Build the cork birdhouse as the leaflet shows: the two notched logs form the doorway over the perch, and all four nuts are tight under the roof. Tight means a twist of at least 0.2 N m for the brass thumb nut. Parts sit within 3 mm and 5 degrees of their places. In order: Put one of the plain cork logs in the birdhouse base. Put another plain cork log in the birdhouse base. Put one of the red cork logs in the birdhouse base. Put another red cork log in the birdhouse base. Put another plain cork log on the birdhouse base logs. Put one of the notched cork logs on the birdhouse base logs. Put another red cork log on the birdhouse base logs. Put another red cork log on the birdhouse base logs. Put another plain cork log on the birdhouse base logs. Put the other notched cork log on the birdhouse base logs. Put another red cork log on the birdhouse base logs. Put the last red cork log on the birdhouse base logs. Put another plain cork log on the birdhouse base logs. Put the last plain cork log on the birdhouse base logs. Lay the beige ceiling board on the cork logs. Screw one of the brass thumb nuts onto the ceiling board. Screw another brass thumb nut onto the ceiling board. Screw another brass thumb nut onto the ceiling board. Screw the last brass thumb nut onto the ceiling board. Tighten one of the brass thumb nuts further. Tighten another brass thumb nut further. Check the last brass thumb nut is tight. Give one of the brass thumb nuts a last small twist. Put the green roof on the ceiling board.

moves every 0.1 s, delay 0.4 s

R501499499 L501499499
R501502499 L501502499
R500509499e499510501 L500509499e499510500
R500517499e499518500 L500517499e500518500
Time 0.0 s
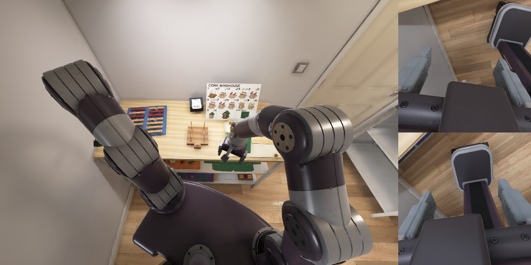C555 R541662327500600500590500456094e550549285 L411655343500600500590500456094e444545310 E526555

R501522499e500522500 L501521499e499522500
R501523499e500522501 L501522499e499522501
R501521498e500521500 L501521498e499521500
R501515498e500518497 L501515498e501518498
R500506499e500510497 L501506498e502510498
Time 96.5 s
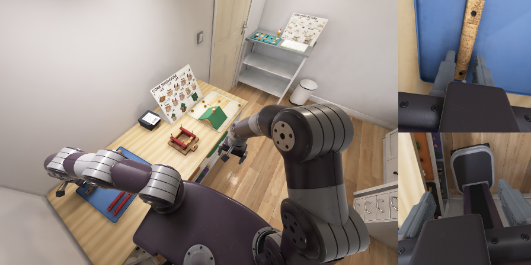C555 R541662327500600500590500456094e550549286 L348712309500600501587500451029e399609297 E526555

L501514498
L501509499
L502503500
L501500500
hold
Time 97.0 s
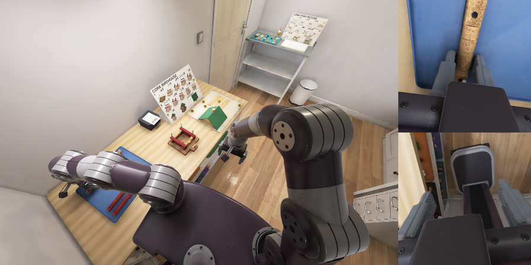C555 R541662327500600500590500456094e550549286 L348718308500600501587500451029e399615297 E526555

hold
L501499499499500500491
hold
hold
L501498500501500501497
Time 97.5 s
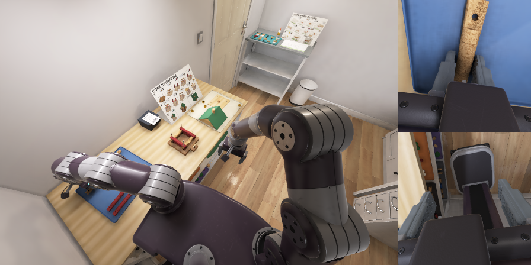C555 R541662327500600500590500456094e550549286 L348720308500600501587500451029e399616297 E526555

L501499500501500501497
L501499500500500500497
L501496500
L502487500
L505478502
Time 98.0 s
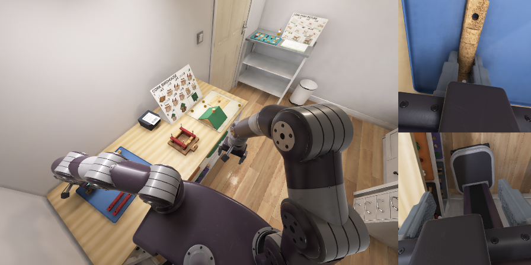C555 R541662327500600500590500456094e550549286 L348720308500600500587501451021e399616297 E526555

L518477511
L533480521500501500500
L540483528
L542486530500501499500
L543486530500502499500
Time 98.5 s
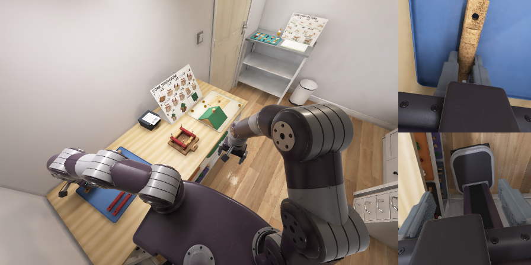C555 R541662327500600500590500456094e550549286 L351713311499600500587501451021e400606298 E526555

L543485529
L544485529500501499500
L546485529
L544485527500501499500
L543485527500502499500
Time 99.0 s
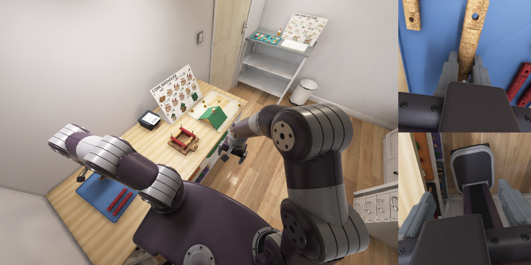C555 R541662327500600500590500456094e550549286 L373705326499600500586501449021e410589310 E526555

L542486530
L542486532
L544487532501501499500
L544487531501502499500
L543486531
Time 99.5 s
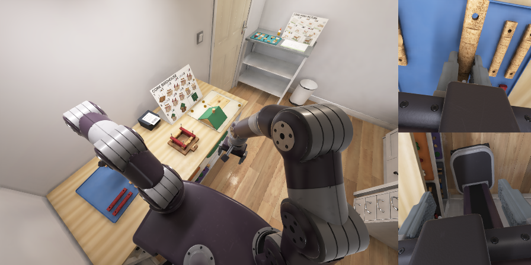C555 R541662327500600500590500456094e550549286 L397697343499600500585501447021e424578321 E526555

L542485531500501499500
L542486530500501498500
L541487530
L540488529501502499500
L539490528
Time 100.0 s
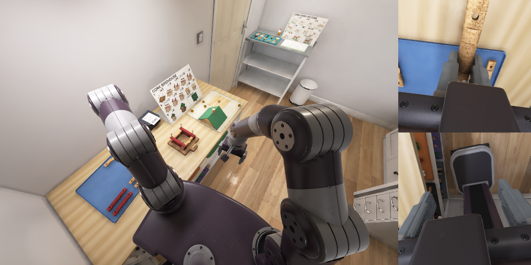C555 R541662327500600500590500456094e549549286 L420690360499600500584501445021e440572331 E526555

L541493528
L544496529500501499500
L544497530
L542499529500501499500
L533502522501502499500
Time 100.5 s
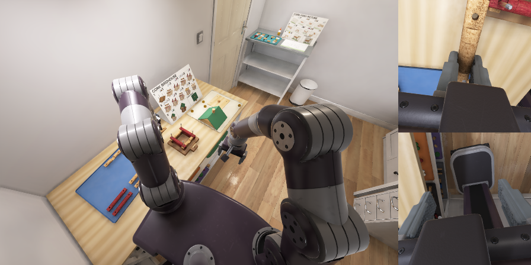C555 R541662327500600500590500456094e549549286 L442684377499600500583501444021e455570338 E526555

L523506514
L513509507
L505510502
L501506499
hold
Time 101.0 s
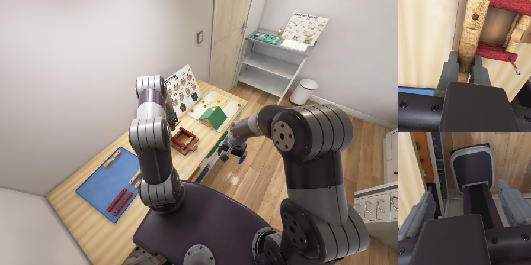C555 R541662327500600500590500456094e549549285 L461685390500600500581500442021e466575345 E526555

hold
L501499499
hold
L500500498
L500501497
L500502497
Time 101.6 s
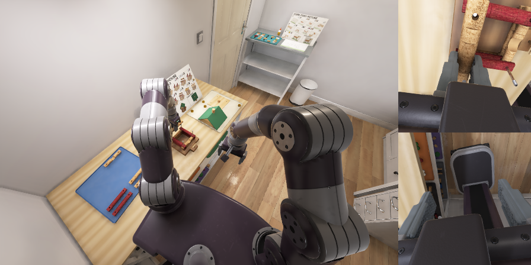C555 R541662327500600500590500456094e549549285 L462689391500600500581500442021e467577346 E526555

L501504497
L501505498
L501505499
L500504499
hold
hold
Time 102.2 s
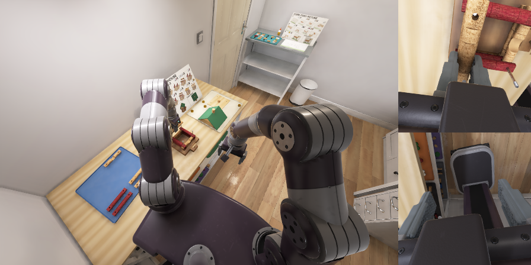C555 R541662327500600500590500456094e549549285 L462691390500600500581500442021e467579347 E526555

L501498498
L501500498
L500510499
L500520500
L500521499
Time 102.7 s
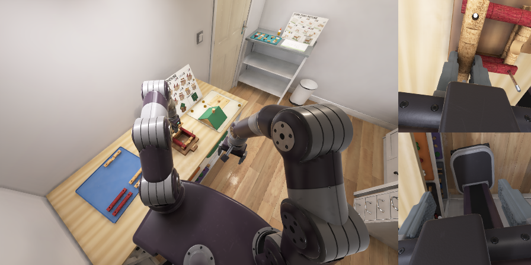C555 R541662327500600500590500456094e549549285 L462692390500600500581500442021e467580347 E526555

L501519498
L501514498
L501509498500500501509
hold
L500500499
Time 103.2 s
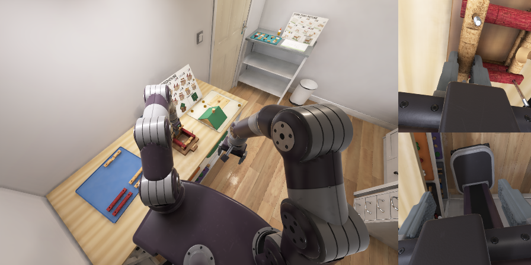C555 R541662327500600500590500456094e549549285 L462702390500600500581500442021e467587350 E526555

hold
L500495499
L500478499
L499461499
L493459496500499500500
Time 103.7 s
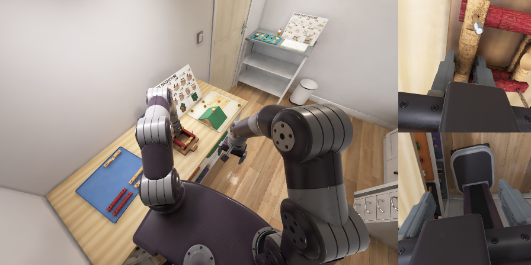C555 R541662327500600500590500456094e549549285 L462704390499600500581500442030e467590351 E526555

L484466492
L471480487
L459492484500499500503
L454499482500498500500
L453503479499498500495
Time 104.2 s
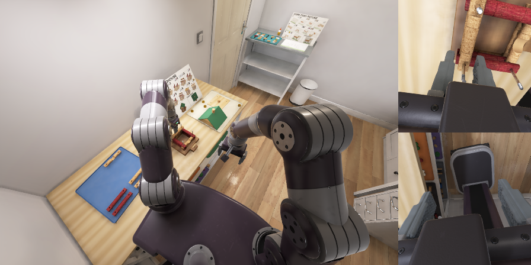C555 R541662327500600500590500456094e549549285 L459688389499600500582501442030e465577345 E526555

L454507477
L454509477500499501500
L454510478500498501500
L452511478
L451512478500499501500
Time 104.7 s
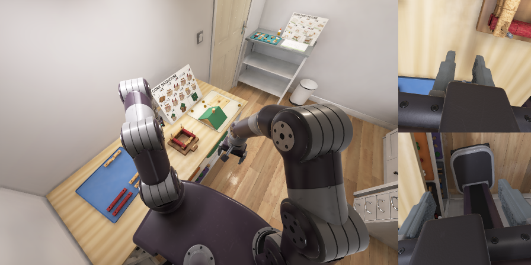C555 R541662327500600500590500456094e549549285 L434688379500600500583500444028e450575340 E526555

L452512478500498501500
L453512477
L455511478500499501500
L452511478500498501500
L449511477
